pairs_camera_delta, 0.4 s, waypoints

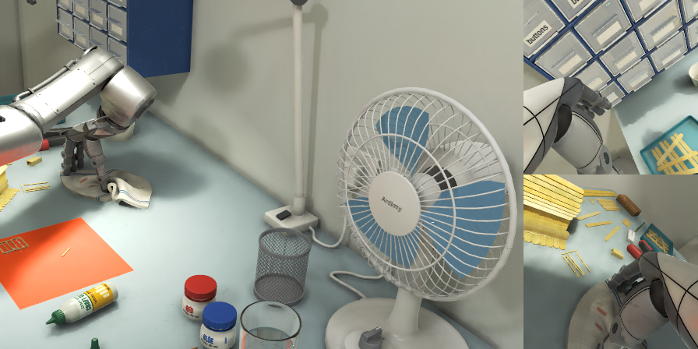R -352 5 1272, -11 89 45, -78 -36 52, 89, tips 10 -1 136, 25 103 137, 6 106 135, -11 105 131. L -603 -411 1489, -10 89 44, -79 20 -58, 104, tips 9 10 133, 25 -112 135, 7 -113 135, -11 -113 131. Camera 618, 9 -89 -44

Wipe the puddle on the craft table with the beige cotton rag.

R: position x=-5 y=-2 z=+6 rotation rx=+0.2 ry=-0.1 rz=+0.1 grip=-12 thumb thumb_x=+0 thumb_y=+7 thumb_z=+0 index index_x=-1 index_y=-3 index_z=+0 middle middle_x=+0 middle_y=-3 middle_z=+0 ring ring_x=+0 ring_y=-3 ring_z=+0 | L: position x=+0 y=+0 z=+0
